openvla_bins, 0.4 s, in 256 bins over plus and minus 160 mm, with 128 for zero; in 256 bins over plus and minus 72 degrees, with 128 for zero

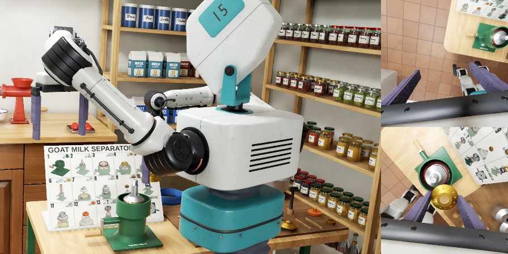R -133 166 1695, -7 98 19, 35 -16 92, 67. L -361 16 1402, -8 98 20, 72 -8 69, 128. Base. Camera 1530, 8 -98 -20

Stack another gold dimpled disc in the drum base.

92 127 116 128 128 128 122 128 128 128 128 128 128 255 128 128 128
